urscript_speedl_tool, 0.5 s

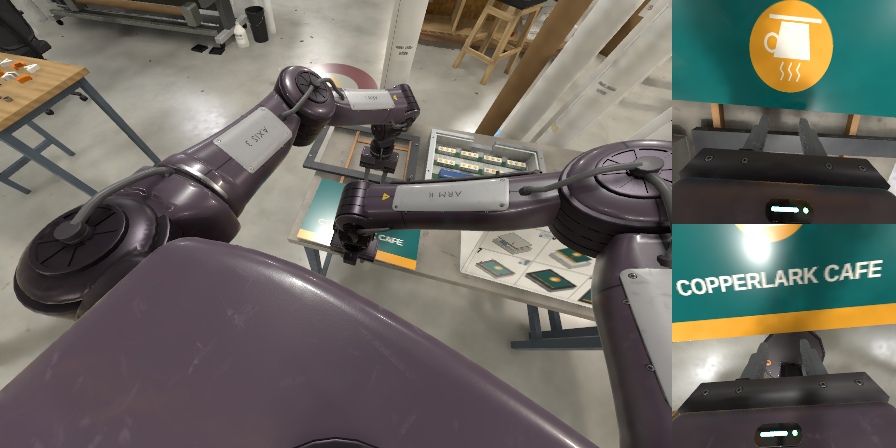R 47 600 234, 3 99 10, 96 0 -29, 45. L 130 603 505, -3 99 -10, -95 0 30, 42. Base. Head 31 60. Camera 1522, 0 87 49, 100 0 0

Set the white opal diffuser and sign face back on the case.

speedl(in_tool([-0.004, -0.001, 0.035, 0.00, 0.00, 0.00]), a=5) # right
rq_move(150) # right
speedl(in_tool([-0.004, 0.001, 0.036, 0.00, 0.00, 0.00]), a=5) # left
rq_move(157) # left
set_base([0.000, 0.000, 0.000])
set_head([0.00, 0.00])
